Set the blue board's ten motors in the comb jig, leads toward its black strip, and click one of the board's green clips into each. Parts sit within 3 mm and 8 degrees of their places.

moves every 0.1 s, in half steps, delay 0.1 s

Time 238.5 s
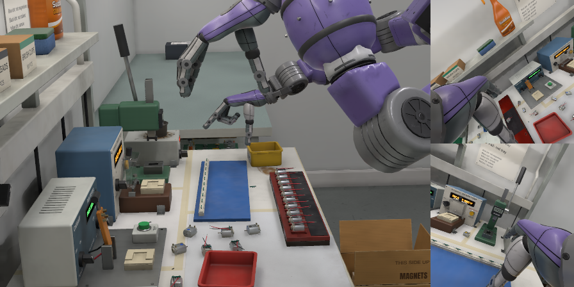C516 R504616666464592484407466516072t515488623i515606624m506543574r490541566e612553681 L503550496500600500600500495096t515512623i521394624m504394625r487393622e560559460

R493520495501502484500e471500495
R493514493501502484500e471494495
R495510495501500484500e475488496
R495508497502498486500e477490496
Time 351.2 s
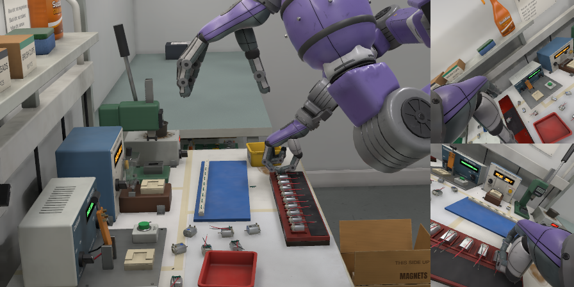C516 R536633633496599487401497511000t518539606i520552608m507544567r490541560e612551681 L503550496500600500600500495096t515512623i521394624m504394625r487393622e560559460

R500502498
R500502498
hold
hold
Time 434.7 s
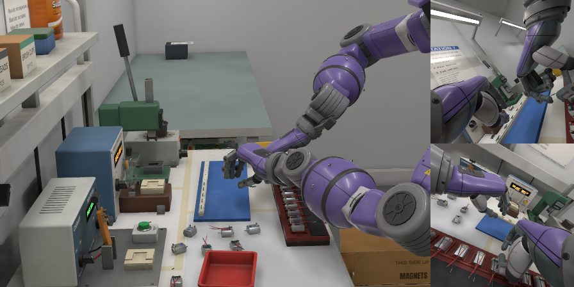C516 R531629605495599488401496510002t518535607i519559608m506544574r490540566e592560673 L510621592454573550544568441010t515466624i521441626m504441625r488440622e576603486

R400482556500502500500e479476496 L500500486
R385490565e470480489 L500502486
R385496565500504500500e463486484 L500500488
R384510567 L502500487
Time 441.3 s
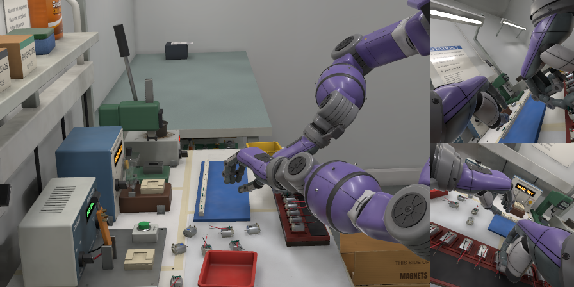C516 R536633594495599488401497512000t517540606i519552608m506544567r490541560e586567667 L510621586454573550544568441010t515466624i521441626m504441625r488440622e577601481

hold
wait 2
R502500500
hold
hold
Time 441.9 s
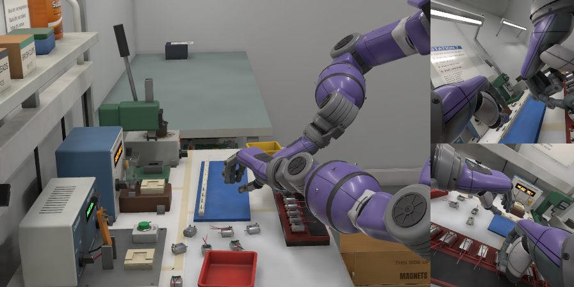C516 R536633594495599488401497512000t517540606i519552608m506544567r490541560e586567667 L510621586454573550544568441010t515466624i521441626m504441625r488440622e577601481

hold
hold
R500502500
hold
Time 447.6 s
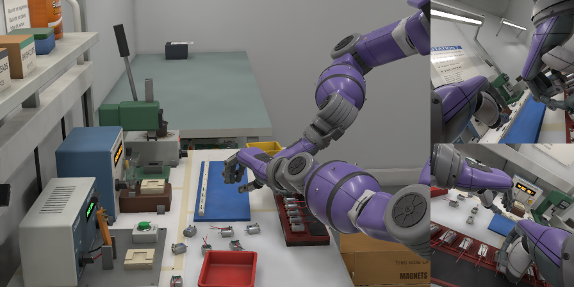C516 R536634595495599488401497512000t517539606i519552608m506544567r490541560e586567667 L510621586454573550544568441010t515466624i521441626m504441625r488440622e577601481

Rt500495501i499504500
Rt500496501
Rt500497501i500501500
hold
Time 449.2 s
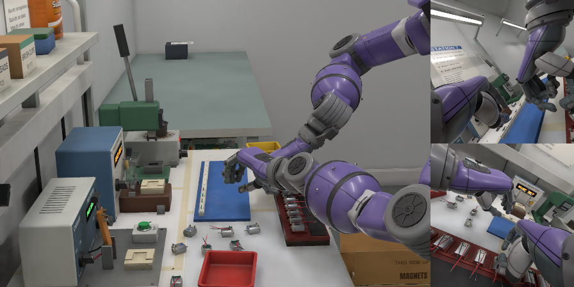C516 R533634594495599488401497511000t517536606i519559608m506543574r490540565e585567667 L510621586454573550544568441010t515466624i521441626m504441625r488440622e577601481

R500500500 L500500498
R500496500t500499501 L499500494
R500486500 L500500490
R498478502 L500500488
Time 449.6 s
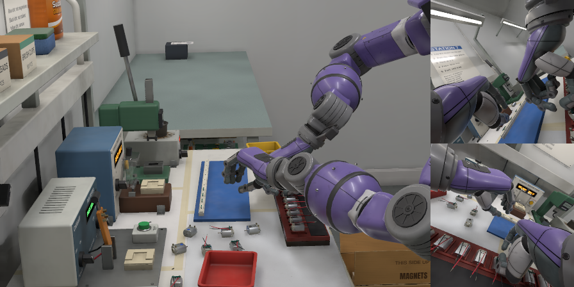C516 R533634594496599488401497511000t517536606i519559608m506543574r490540565e585567667 L510621585454573550544568441010t515466624i521441626m504441625r488440622e577601480

R484472511 L500500488
R463472521 L500500488
R428474539e493466507 L500500486
R402482556e489466504 L500500486
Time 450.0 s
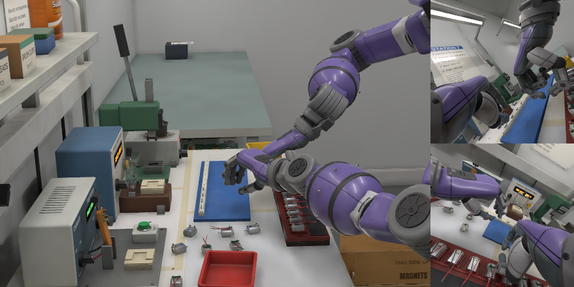C516 R528628597496599488401497511001t517535607i519559608m506543574r490540565e585562668 L510621582454573550544568441010t515466624i521441626m504441625r488440622e578600478

R385488565500502500500e484474499 L500500486
R384498567e476486490 L500502486
R383508565e468492481 L500500486
R389520562498502502500e463500474 L500500486
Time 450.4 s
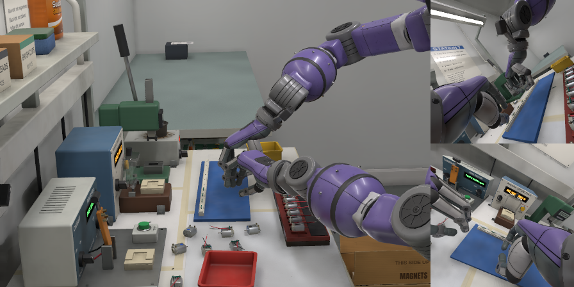C516 R507626609496599488401498512001t517535607i519559608m506543574r490540565e581559668 L510621580454573550544568441010t515466624i521441626m504441625r488440622e579600476

R415534547 L500498488
R445544532500502502500 L500500488
R474542517 L500500490
R493530505 L501500492
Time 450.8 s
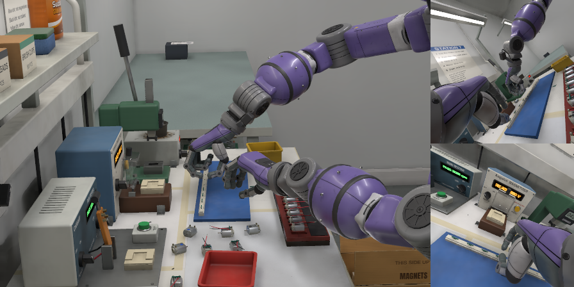C516 R489632619495599487401497513001t517535607i519559608m506543574r490540565e575560662 L510621577454573550544568441010t515466624i521441626m504441625r488440622e579599473

R502516500
hold
hold
hold
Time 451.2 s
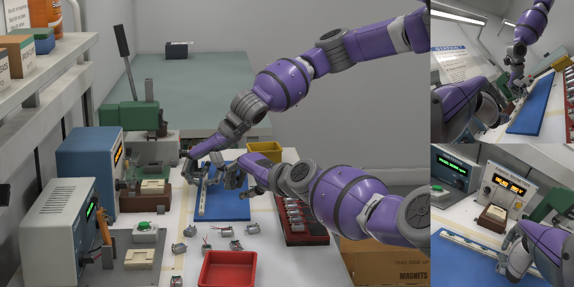C516 R488636619495599487401497513001t517535607i519559608m506543574r490540565e574562661 L510621576454573550544568441010t515466624i521441626m504441625r488440622e579599473

R500506500
R500512498
R500512498
R500508500
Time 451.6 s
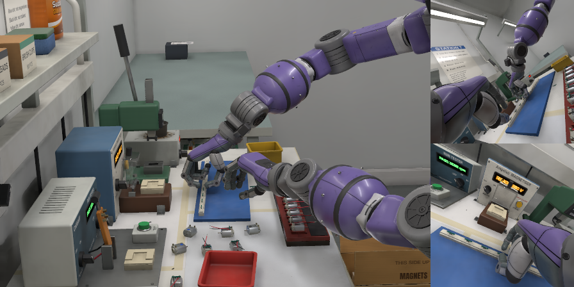C516 R488638619495599487401497513001t517535607i519559608m506543574r490540565e574563661 L510621576454573550544568441010t515466624i521441626m504441625r488440622e579599473

R500504500
hold
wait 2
Rt500505500i500495500
hold
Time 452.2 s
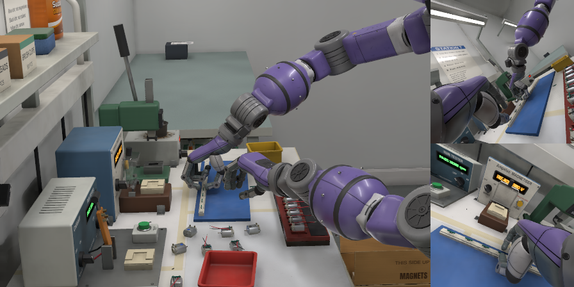C516 R488638619495599487401497513001t517535607i519559608m506543574r490540565e574564660 L510621576454573550544568441010t515466624i521441626m504441625r488440622e579599473

Ri500495500
Rt500503500i500495500
Rt500498500i500499500
Rt500501498i500499498m500500499r500500499
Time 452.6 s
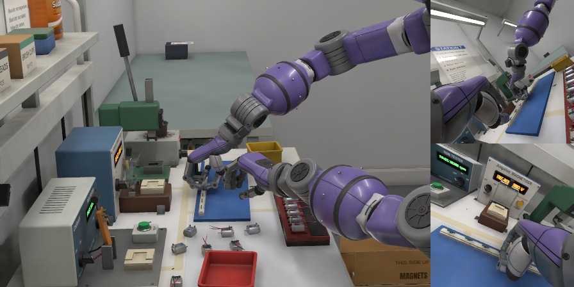C516 R488638619495599487401497513000t517540607i519553608m506543574r490540565e574564660 L510621576454573550544568441010t515466624i521441626m504441625r488440622e579599473

Rt501501498m500500497r500500497
Rt501503499i501497499
Rm500500497r500500497
Rm500500497r500501498
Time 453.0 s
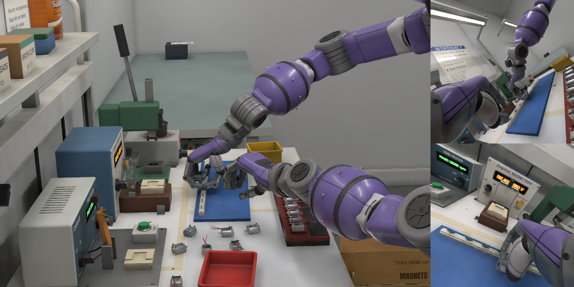C516 R488638619495599487401497513000t518540606i519553607m506543571r490540563e574563660 L510621576454573550544568441010t515466624i521441626m504441625r488440622e579599473

Rr500501498
Rm500501498
Rr500501499
hold
hold
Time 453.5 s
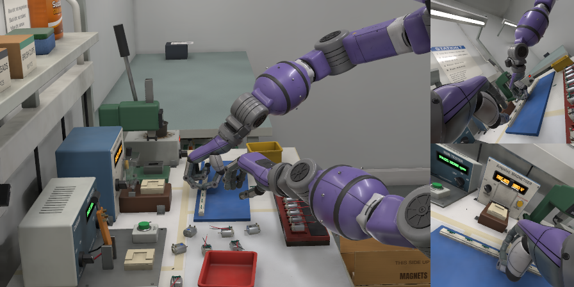C516 R488638619495599487401497513000t518540606i520552608m506544568r490542560e574563660 L510621576454573550544568441010t515466624i521441626m504441625r488440622e579599473

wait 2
R500498500
R500494500
R500488500
R502480500
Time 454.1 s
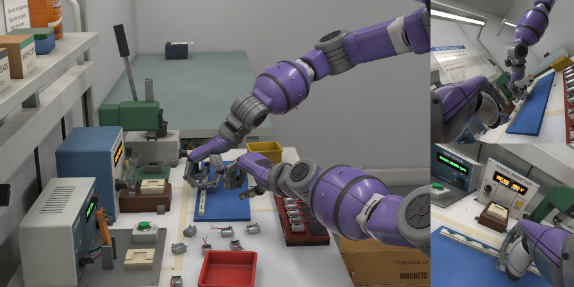C516 R488637619495599487401497513000t518540606i520552608m506544568r490542560e574563661 L510621576454573550544568441010t515466624i521441626m504441625r488440622e579599473

R511464492
R525448481
R547450465e518476521
R568464449500498500500
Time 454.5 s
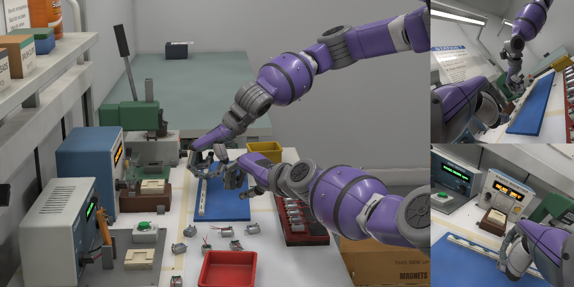C516 R492629617494599487401496513000t518540606i520552608m506544568r490542560e576561663 L510621576454573550544568441010t515466624i521441626m504441625r488440622e579599473

R579482441
R579494441
R581500441
R583502439500498498500e504510499
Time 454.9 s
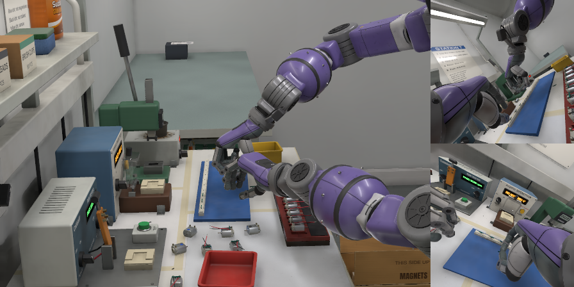C516 R508626605494599487401496512000t518540606i520552608m506544568r490542560e580560666 L510621576454573551544568441010t515466624i521441626m504441625r488440622e580599473

R579502441
R577502440
R581508439
R577514444
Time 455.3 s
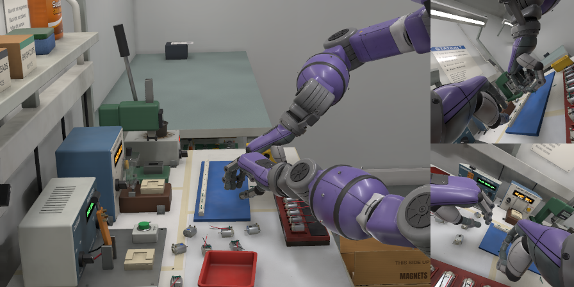C516 R524626593495599487401496512000t518540606i520552608m506544568r490542560e581563666 L510621576454573550544568441010t515466624i521441626m504441625r488440622e580599473

R561522455500498498500e488528480
R540526471
R518524487
R506520497
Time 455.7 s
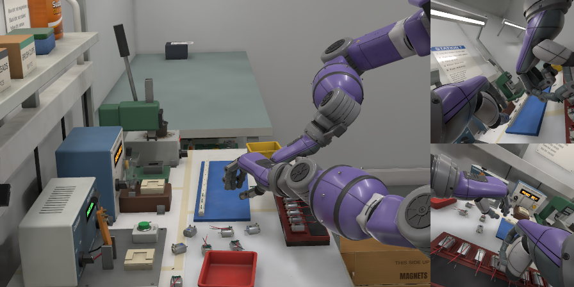C516 R536630585495599487401497511000t518540606i520552608m506544568r490542560e579569662 L510621576454573550544568441010t515466624i521441626m504441625r488440622e580599473

R500514500
R500508500
hold
hold
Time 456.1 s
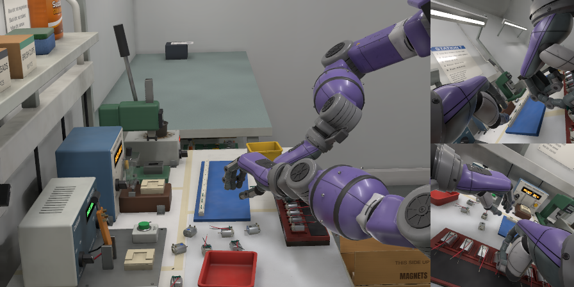C516 R536633585496599487401497511000t518540606i520552608m506544568r490542560e579571661 L510621576454573550544568441010t515466624i521441626m504441625r488440622e580599473

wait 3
R500502500500492502500
R500502500500486502500
R500500500500488500500
hold
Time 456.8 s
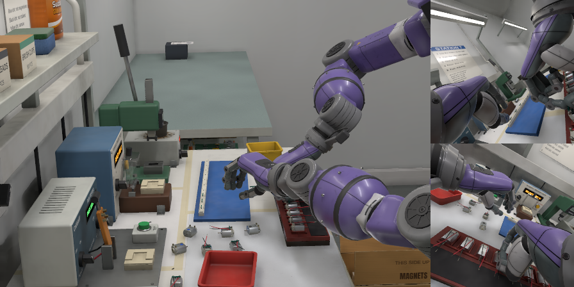C516 R536633585495599487400496506000t518540606i520552608m506544568r490542560e580570662 L510621576454573550544568441010t515466624i521441626m504441625r488440622e580599473

hold
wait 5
R500502500
hold
hold
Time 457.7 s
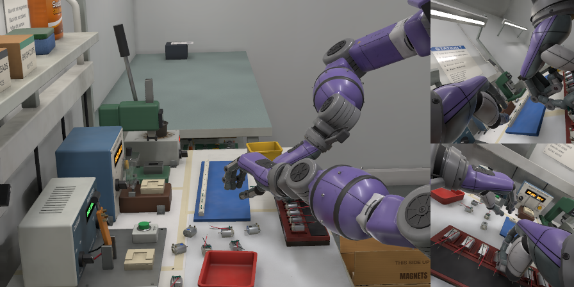C516 R536633585496599487400497504000t518540606i520552608m506544568r490542560e580570663 L510621576454573550544568441010t515466624i521441626m504441625r488440622e580599473

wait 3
R500502500
hold
hold
R500502500
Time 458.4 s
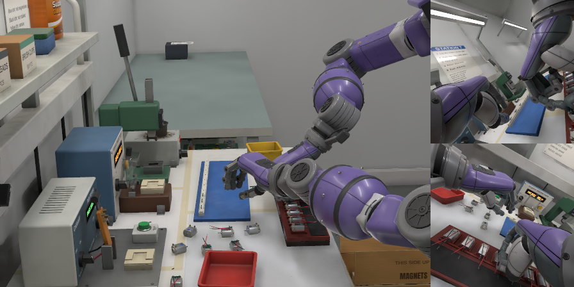C516 R536633585496599487400497504000t518540606i520552608m506544568r490542560e580570662 L510621576454573550544568441010t515466624i521441626m504441625r488440622e580599473

hold
hold
hold
hold
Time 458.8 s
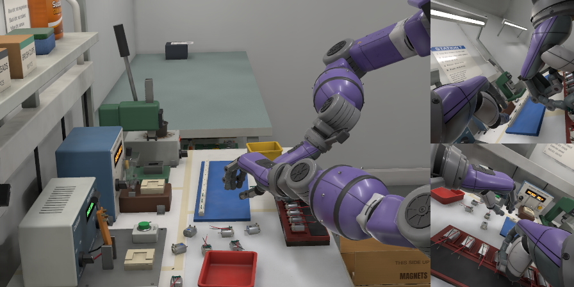C516 R536633585496599487400497504000t518540606i520552608m506544568r490542560e580570662 L510621576454573550544568441010t515466624i521441626m504441625r488440622e580599473

hold
hold
R500502502
hold
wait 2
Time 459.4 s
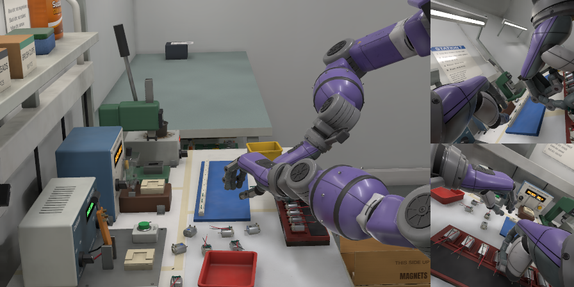C516 R536633585496599487400497504000t518540606i520552608m506544568r490542560e580570663 L510621576454573550544568441010t515466624i521441626m504441625r488440622e580599473

hold
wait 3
R500502500500498500500
hold
R500502500500498500500
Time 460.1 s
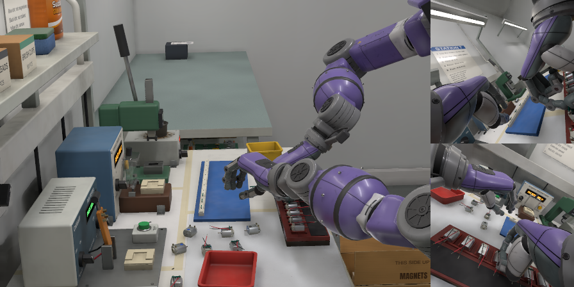C516 R536633585496599487400497503000t518540606i520552608m506544568r490542560e580570663 L510621576454573550544568441010t515466624i521441626m504441625r488440622e580599473

hold
hold
hold
hold
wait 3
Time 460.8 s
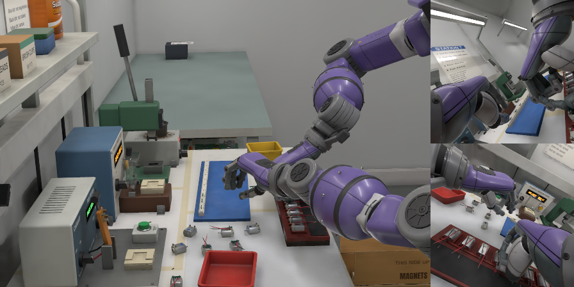C516 R536633585496599487400496502000t518540606i520552608m506544568r490542560e581570663 L510621576454573550544568441010t515466624i521441626m504441625r488440622e580599473

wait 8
R502502500
hold
hold
hold
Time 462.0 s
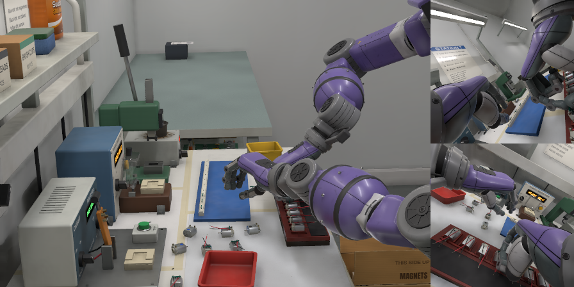C516 R536633585496599487400496502000t518540606i520552608m506544568r490542560e581570663 L510621576454573550544568441010t515466624i521441626m504441625r488440622e580599473

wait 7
R500502498
hold
hold
hold
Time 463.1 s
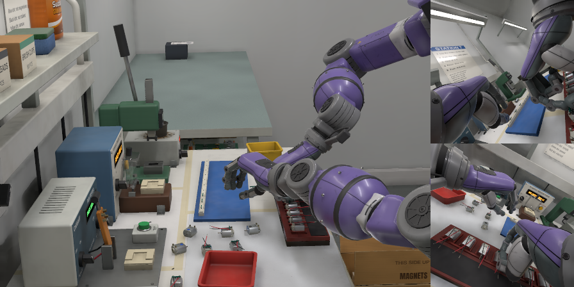C516 R536633585496599487400496502000t518540606i520552608m506544568r490542560e580570663 L510621576454573550544568441010t515466624i521441626m504441625r488440622e580599473

hold
hold
hold
hold
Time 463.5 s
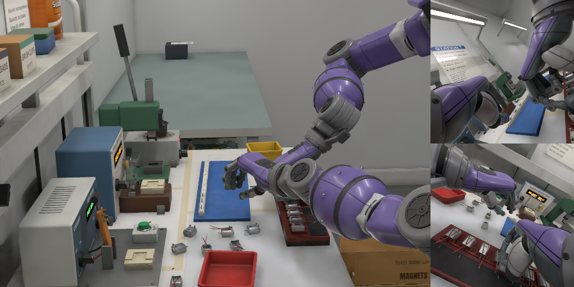C516 R536633585496599487400497502000t518540606i520552608m506544568r490542560e580570663 L510621576454573550544568441010t515466624i521441626m504441625r488440622e580599473

hold
R502502500500508500500
R502502500500516500500
hold
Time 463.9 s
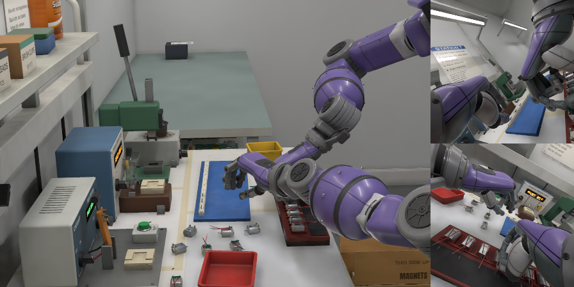C516 R536633585496599487400497506000t518540606i520552608m506544568r490542560e580570662 L510621576454573550544568441010t515466624i521441626m504441625r488440622e580599473

hold
R500502500500502500500
hold
hold
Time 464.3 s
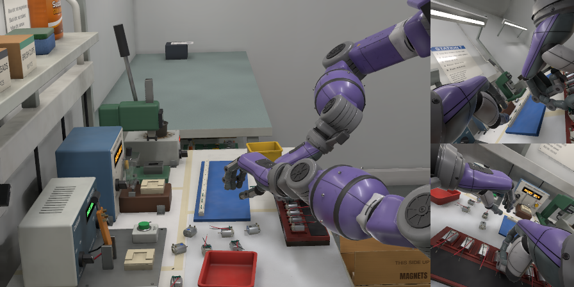C516 R536634585495599487401496510000t518540606i520552608m506544568r490542560e580572661 L510621576454573550544568441010t515466624i521441626m504441625r488440622e580599473

hold
hold
R500502500500498500500
hold
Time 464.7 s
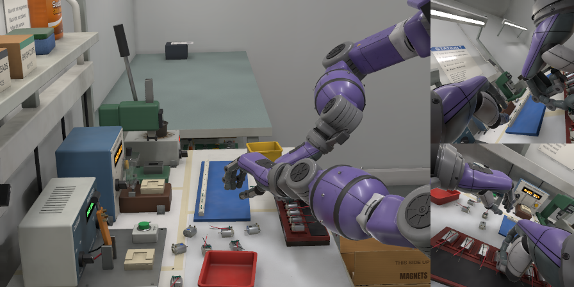C516 R536634585495599487401496510000t518540606i520552608m506544568r490542560e580572661 L510621576454573550544568441010t515466624i521441626m504441625r488440622e580599473

hold
hold
hold
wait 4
R500502500500498500500
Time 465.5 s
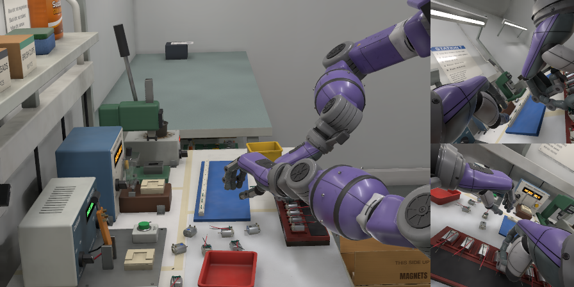C516 R536634585495599487401496509000t518540606i520552608m506544568r490542560e580571661 L510621576454573550544568441010t515466624i521441626m504441625r488440622e580599473

hold
R500502502
hold
hold
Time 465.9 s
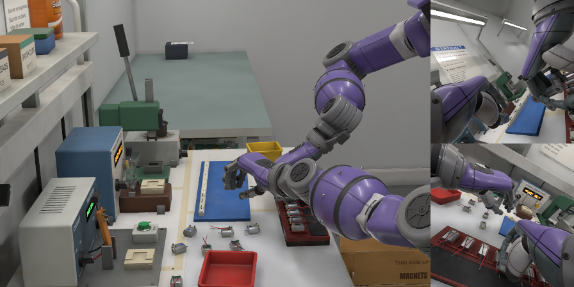C516 R536634585495599487400496509000t518540606i520552608m506544568r490542560e580571662 L510621576454573550544568441010t515466624i521441626m504441625r488440622e580599473

hold
R498500500
hold
hold
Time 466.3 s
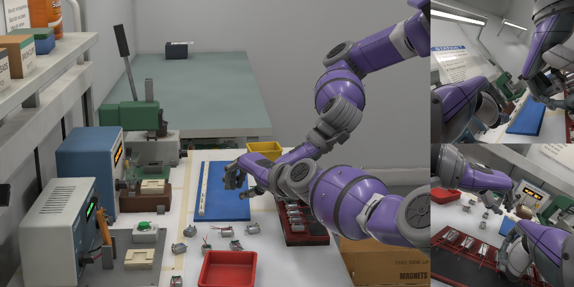C516 R536634585495599487400497509000t518540606i520552608m506544568r490542560e580571662 L510621576454573550544568441010t515466624i521441626m504441625r488440622e580599473

R500502500
hold
hold
hold
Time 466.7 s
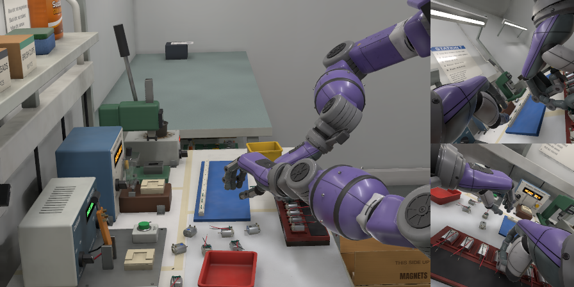C516 R536634585495599487400496509000t518540606i520552608m506544568r490542560e580571662 L510621576454573550544568441010t515466624i521441626m504441625r488440622e580599473

hold
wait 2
R500502500500488500500e499486506
R500502500500480500500
R500502500500484500500
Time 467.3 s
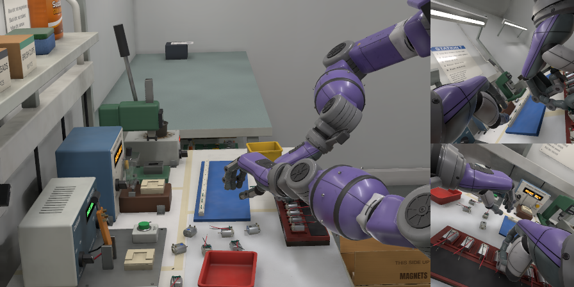C516 R536634585496599487400496503000t518540606i520552608m506544568r490542560e580569663 L510621576454573550544568441010t515466624i521441626m504441625r488440622e579599473

hold
hold
hold
hold
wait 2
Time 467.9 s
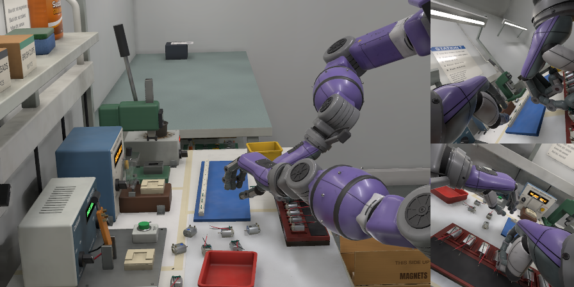C516 R536634585496599487400496499000t518540606i520552608m506544568r490542560e581569663 L510621576454573550544568441010t515466624i521441626m504441625r488440622e579599473

R500502498500498500500
R500502498500496500500
hold
hold
hold
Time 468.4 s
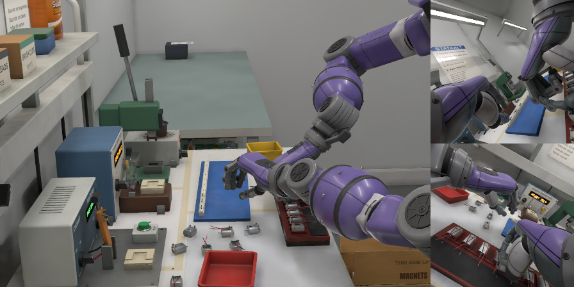C516 R536634585497599487400496497000t518540606i520552608m506544568r490542560e581568664 L510621576454573550544568441010t515466624i521441626m504441625r488440622e579599473

hold
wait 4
R500502498
hold
hold
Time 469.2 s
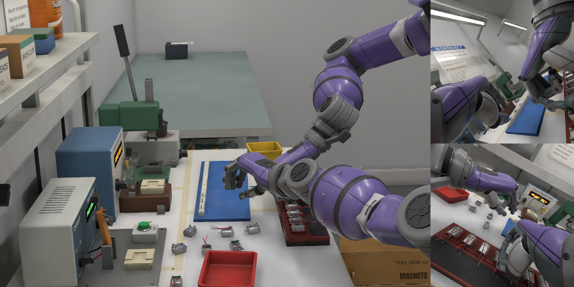C516 R536634585497599487400496497000t518540606i520552608m506544568r490542560e581568664 L510621576454573550544568441010t515466624i521441626m504441625r488440622e579599473

hold
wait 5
R500500500
hold
R500498500
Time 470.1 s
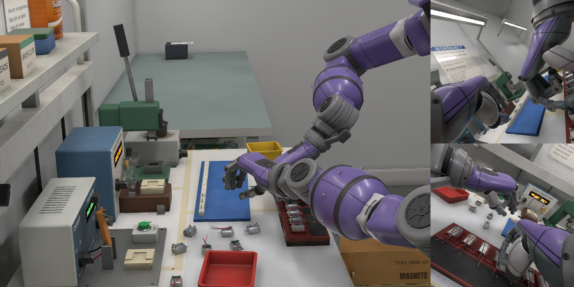C516 R536633585497599487400496497000t518540606i520552608m506544568r490542560e581568664 L510621576454573550544568441010t515466624i521441626m504441625r488440622e579599473

hold
hold
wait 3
R500500498
hold
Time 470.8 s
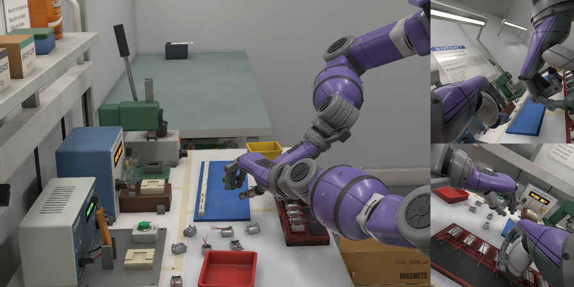C516 R536633585497599487400496497000t518540606i520552608m506544568r490542560e581568664 L510621576454573550544568441010t515466624i521441626m504441625r488440622e579599473

hold
hold
hold
hold
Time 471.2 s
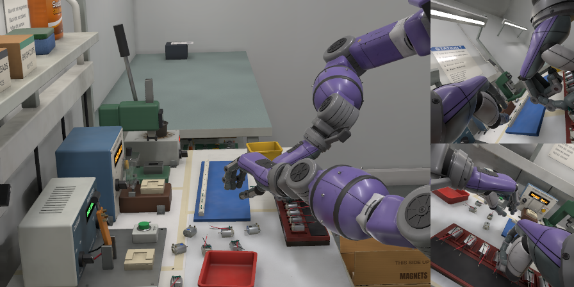C516 R536633585497599487400496497000t518540606i520552608m506544568r490542560e581568664 L510621576454573550544568441010t515466624i521441626m504441625r488440622e579599473

R500502500
hold
R502504500
hold
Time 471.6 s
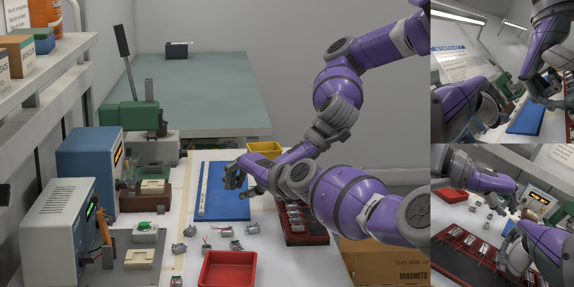C516 R536633585497599487400496497000t518540606i520552608m506544568r490542560e581568664 L510621576454573550544568441010t515466624i521441626m504441625r488440622e579599473

hold
hold
hold
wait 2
R500502500500504500500
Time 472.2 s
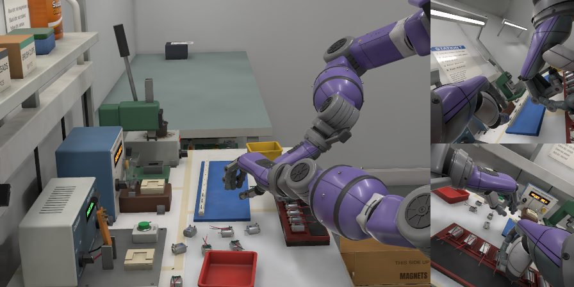C516 R536633585497599487400496497000t518540606i520552608m506544568r490542560e581569664 L510621576454573550544568441010t515466624i521441626m504441625r488440622e579599473

R500502502500508500500
hold
R498502502502504500500
hold
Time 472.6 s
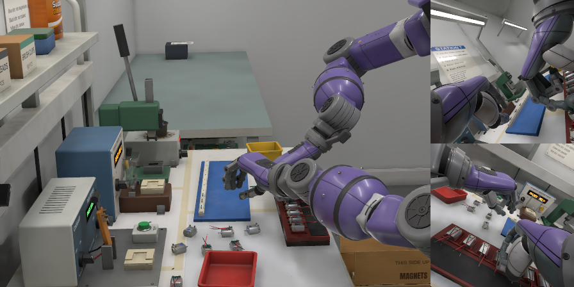C516 R536633585496599487400496501000t518540606i520552608m506544568r490542560e580569663 L510621576454573550544568441010t515466624i521441626m504441625r488440622e579599473

hold
hold
hold
hold
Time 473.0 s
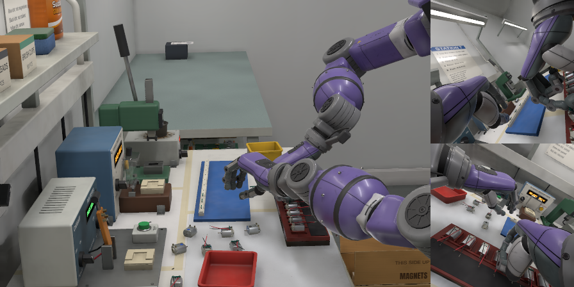C516 R536633585496599487400496501000t518540606i520552608m506544568r490542560e580569663 L510621576454573550544568441010t515466624i521441626m504441625r488440622e579599473

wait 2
R500502502500504500500
R500502502500506500500
hold
R498502502
